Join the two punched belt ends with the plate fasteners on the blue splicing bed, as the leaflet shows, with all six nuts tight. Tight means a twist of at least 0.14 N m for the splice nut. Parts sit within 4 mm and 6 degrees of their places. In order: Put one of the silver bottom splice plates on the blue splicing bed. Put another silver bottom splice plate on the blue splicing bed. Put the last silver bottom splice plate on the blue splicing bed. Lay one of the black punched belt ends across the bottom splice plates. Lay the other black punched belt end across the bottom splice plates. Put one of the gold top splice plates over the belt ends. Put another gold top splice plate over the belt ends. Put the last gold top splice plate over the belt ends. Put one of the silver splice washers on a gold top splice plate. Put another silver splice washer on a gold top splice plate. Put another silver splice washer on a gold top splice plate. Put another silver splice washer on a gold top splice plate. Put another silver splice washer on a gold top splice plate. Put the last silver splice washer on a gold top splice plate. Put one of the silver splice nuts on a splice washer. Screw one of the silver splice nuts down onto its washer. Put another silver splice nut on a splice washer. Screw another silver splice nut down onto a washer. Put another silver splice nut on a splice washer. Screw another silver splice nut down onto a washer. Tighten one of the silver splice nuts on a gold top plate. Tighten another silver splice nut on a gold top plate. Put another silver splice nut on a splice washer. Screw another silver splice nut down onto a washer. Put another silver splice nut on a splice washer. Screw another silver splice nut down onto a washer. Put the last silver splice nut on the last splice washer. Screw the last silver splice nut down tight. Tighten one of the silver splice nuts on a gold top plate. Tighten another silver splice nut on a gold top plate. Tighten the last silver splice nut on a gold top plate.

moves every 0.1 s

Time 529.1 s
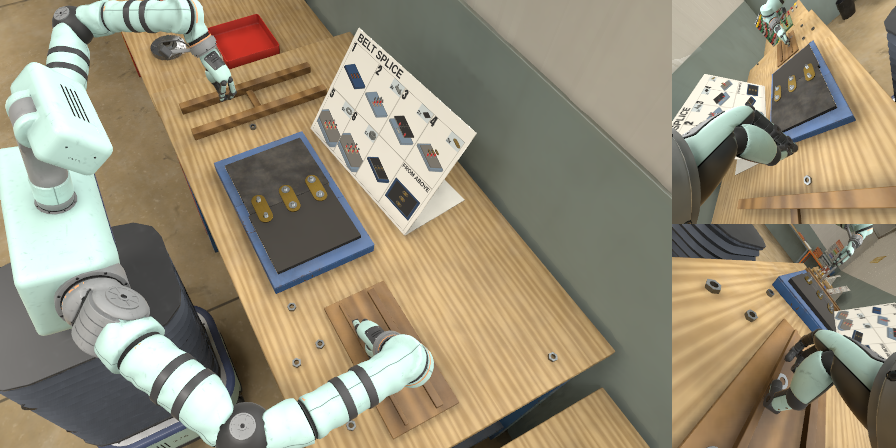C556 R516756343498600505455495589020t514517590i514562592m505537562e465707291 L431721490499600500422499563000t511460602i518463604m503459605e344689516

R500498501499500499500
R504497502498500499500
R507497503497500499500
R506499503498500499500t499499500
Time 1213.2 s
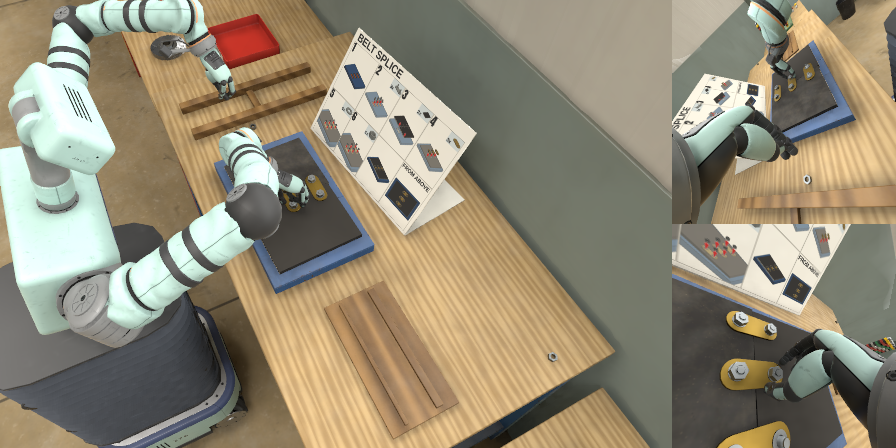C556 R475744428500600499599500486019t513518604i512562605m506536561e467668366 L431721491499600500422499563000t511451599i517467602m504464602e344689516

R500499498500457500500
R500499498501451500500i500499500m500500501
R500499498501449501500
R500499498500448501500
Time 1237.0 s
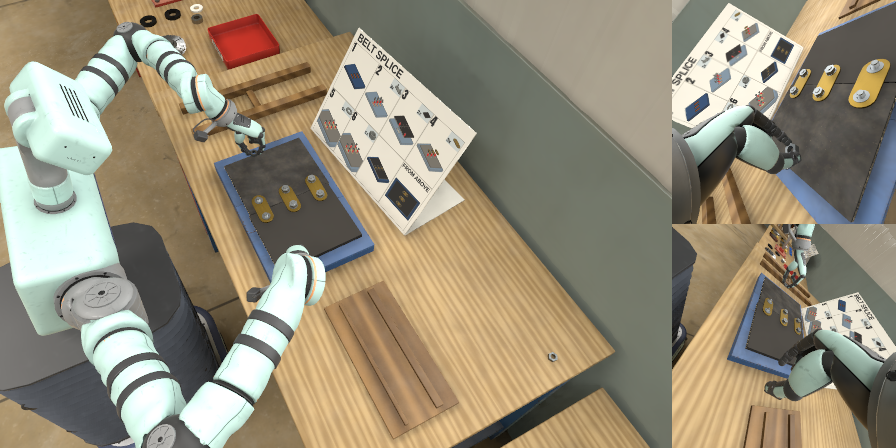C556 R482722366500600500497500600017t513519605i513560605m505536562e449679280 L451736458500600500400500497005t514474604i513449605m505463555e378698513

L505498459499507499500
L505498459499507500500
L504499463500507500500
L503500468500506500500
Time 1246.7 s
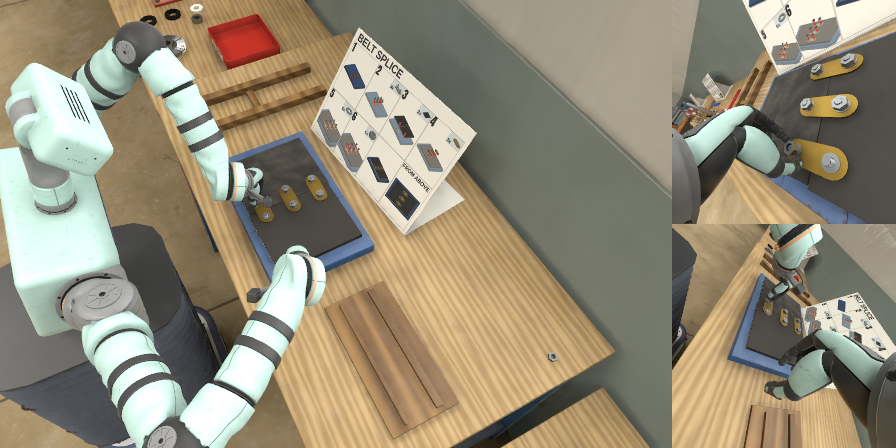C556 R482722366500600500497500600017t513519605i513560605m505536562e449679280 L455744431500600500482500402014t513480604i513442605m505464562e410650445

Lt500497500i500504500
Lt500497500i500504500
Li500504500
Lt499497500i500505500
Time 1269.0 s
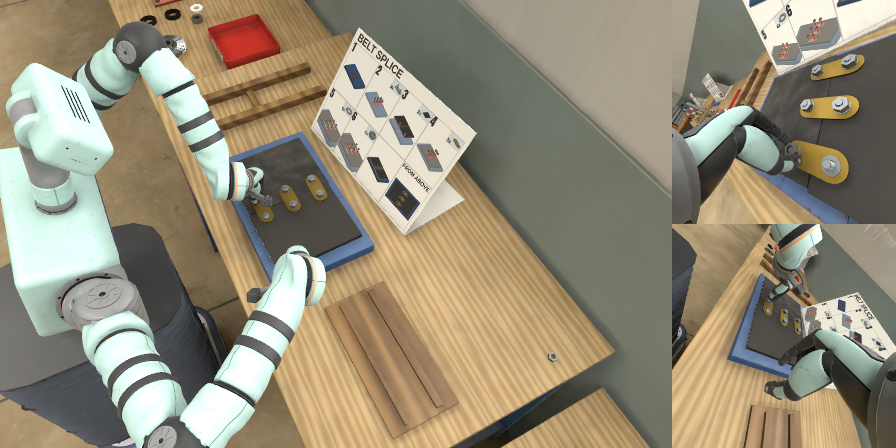C556 R482722366500600500497500600017t513519605i513560605m505536562e449679280 L455744431501600500483500402008t513476604i513447606m505464562e410650446

Lt500496500i500501499
Lt500499500i501504499
Lt500495498i501508497m500500499
Lt501491497i502512496m500500497
Lt501490497i502512496
L498499500500506500500m500500497
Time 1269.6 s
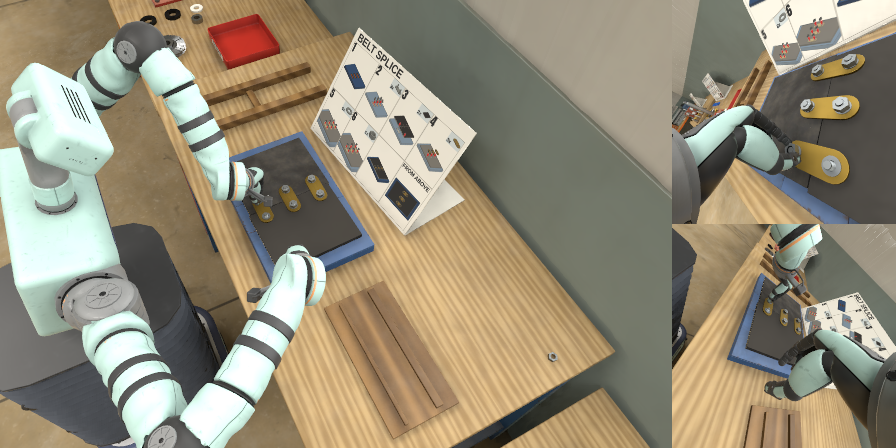C556 R482722366500600500497500600017t513519605i513560605m505536562e449679280 L455744431501600500483500402005t513475604i513450605m505463560e410650446

L498499500500518500500m500500497
L499498501500531500500
L499498501500543500500m500500497
L498498501500549500500
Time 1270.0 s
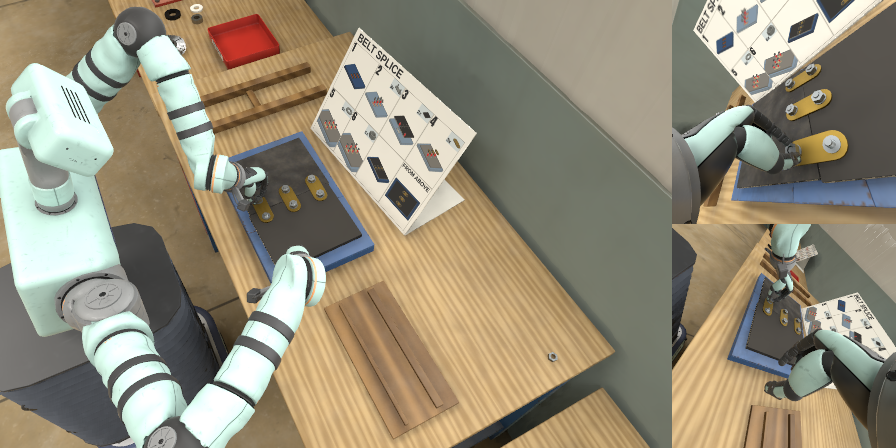C556 R482722366500600501497499600017t513519605i513560605m505536562e449679280 L455744431500600500434500425005t514475604i513450605m506463557e408649456

L498498501500551500500
L498499500500551500500m500500498
L498498500499551499500
L498498501499552500500
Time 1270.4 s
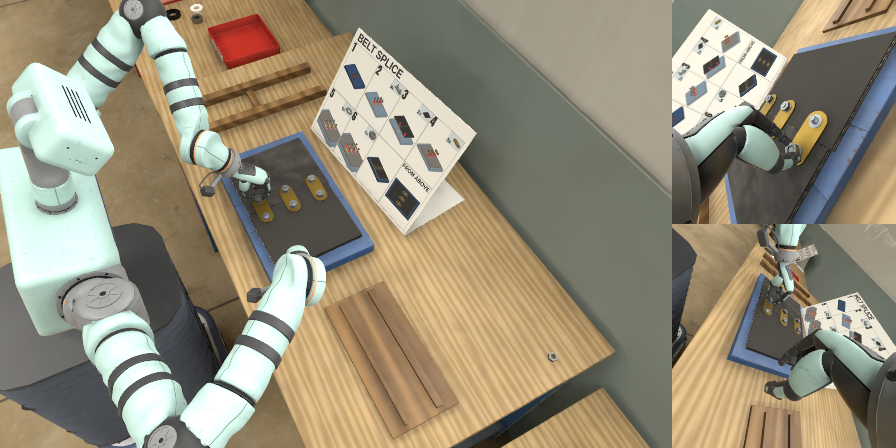C556 R482722366500600501497499600017t513519605i513560605m505536562e449679279 L455744431500600500400500493005t514474604i513449605m506463555e402657481

L498499501500552500500m500499498
L498499501499548500500
L498499502499541500500e490501509
L499499502499535500500e496507508
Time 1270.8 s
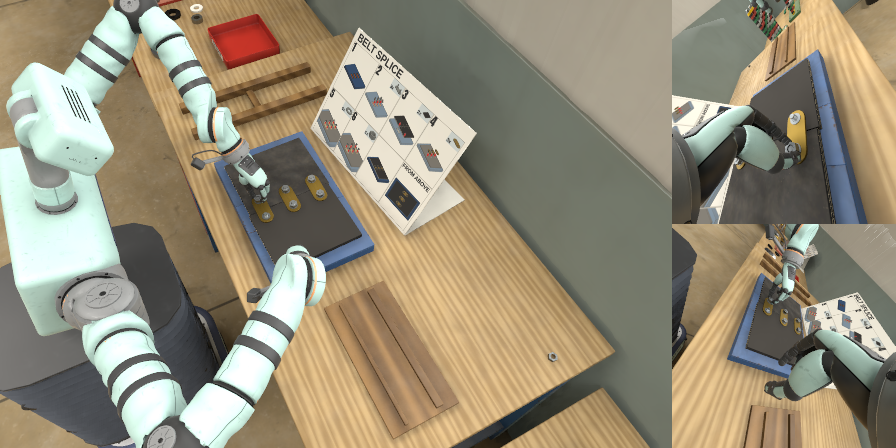C556 R482722366500600501497499600017t513519605i513560605m505536562e448679279 L455744431500600501419499558005t514473604i513449606m506462553e394662492

L500499502500536500500e500538523
L500499502500542500500e504558528
L499499503499547501500e510556517
L499499502498550501500t498492498e518545502
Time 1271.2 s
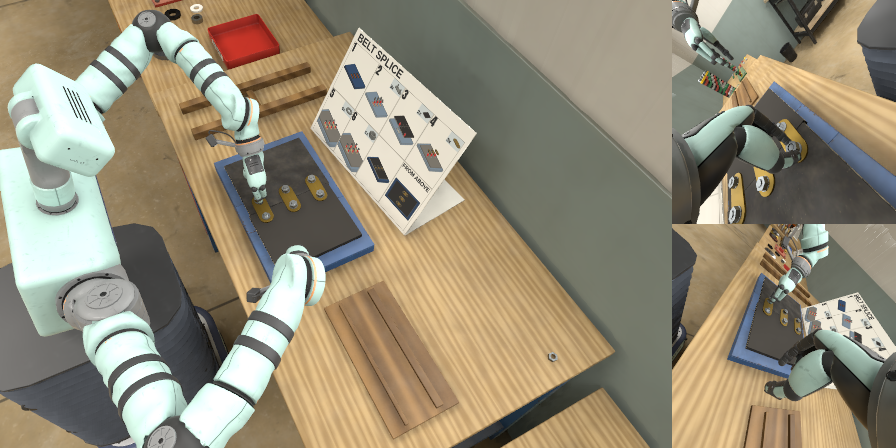C556 R482722366500600500497500600017t513519605i513560605m505536562e449680279 L455744431500600502471498596005t515472604i513447606m506462553e396681501

L498499501498547501500e522533491
L498499500499539500500e521521487
L499499501499527500500
L499499501500513501500
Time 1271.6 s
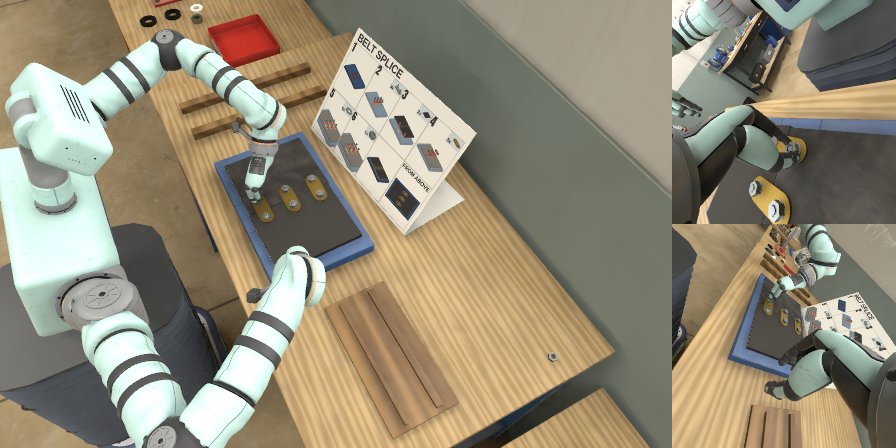C556 R482722366500600500497500600017t513519605i513560606m505536562e449679280 L455744431501600500521500598005t513473604i513448606m506462553e404691497

hold
hold
L499499501500500500500t499494498i502511496
Lt500498499i501505499
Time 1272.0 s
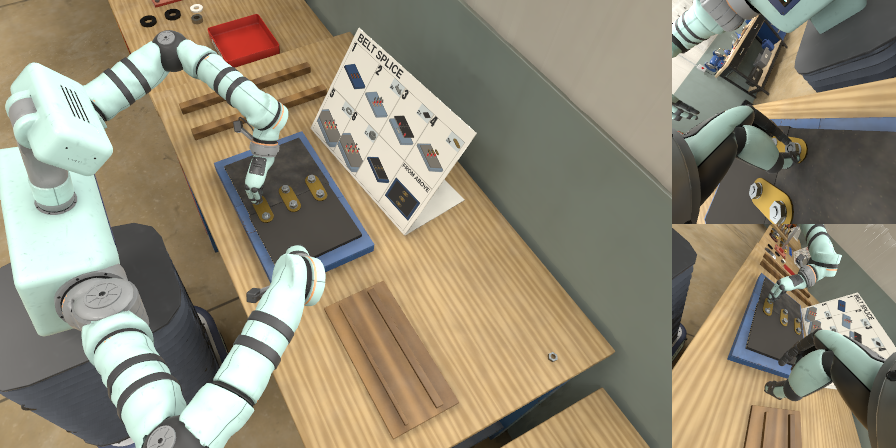C556 R482722366500600500497500600017t513519605i513560605m505536562e449679279 L455744431501600500523500597005t513473604i513448606m506462553e405691496

Lt500501500i500499500e501506500
L499500502t500501500
Lt500502500i500498500
Lt500503500i500498500
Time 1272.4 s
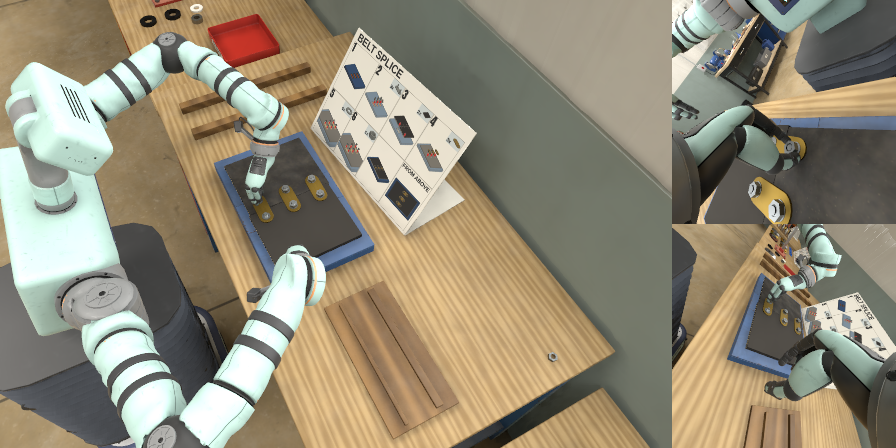C556 R482722366500600500497500600017t513519605i513560605m505536562e449679279 L455744431500600500523500597008t513475604i513445606m506462553e405692496

Lt500505500i500496499
Lt500507500i500492499m500501504
Li500494499m500502506
Li500497500m500501507
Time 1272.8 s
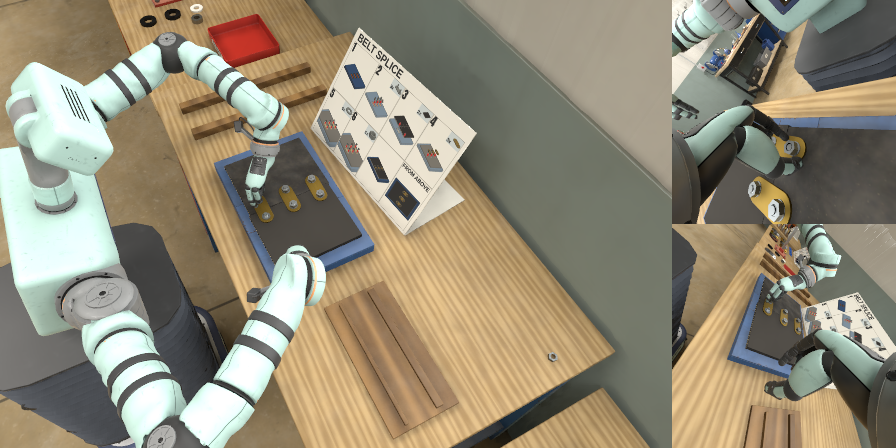C556 R482722366500600500497500600017t513519605i513560605m505536562e448679279 L455744431500600500523500597017t513481604i513438605m506464557e405692496

L499498500500499500500m500500505
L499498500500490500500m500499504e495503505
L498499500500478500500
R498498501 L498499500500465500500
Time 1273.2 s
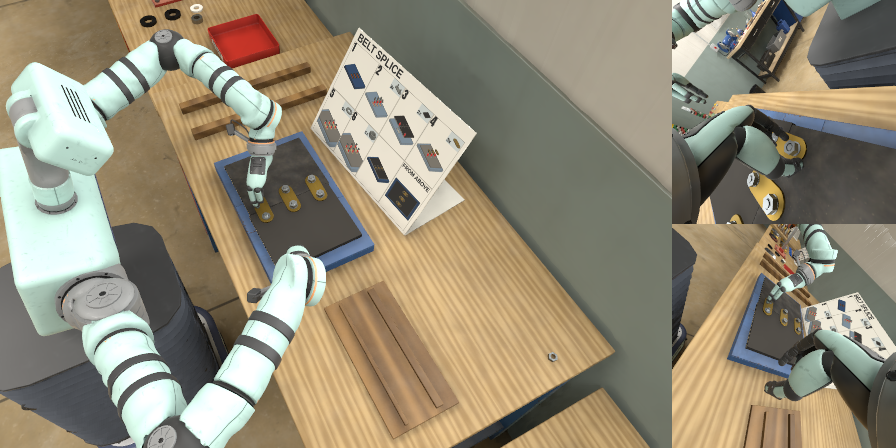C556 R482722366500600500497500600017t513519605i513560605m505536562e448679279 L455745431500600500506500600018t513482604i513438605m506463562e402692499

L498498501500455499500
L498498500500452499500
L499497500500452499500e488458496
L499497499499455499500
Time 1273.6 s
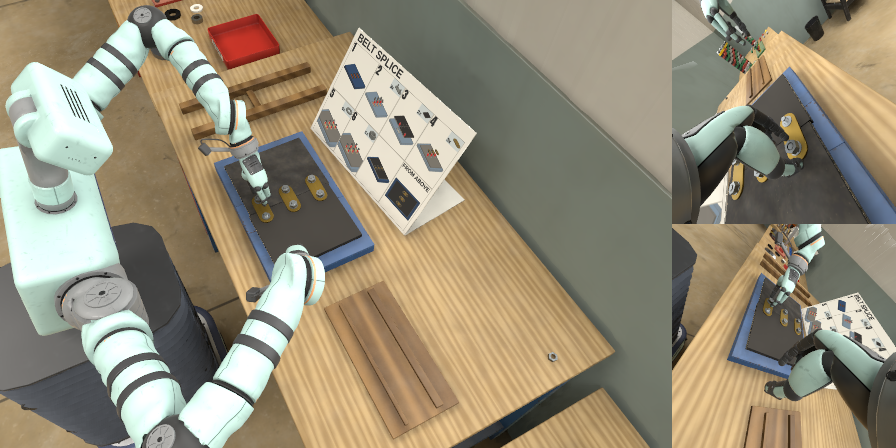C556 R482722366500600500497500600017t513519605i513560605m505536562e448679279 L455744431500600501433499574018t513482604i513438605m506463562e394678501

L497498499499458500500
L497498499500458500500
L499498500500453499500
L500498500500450498500
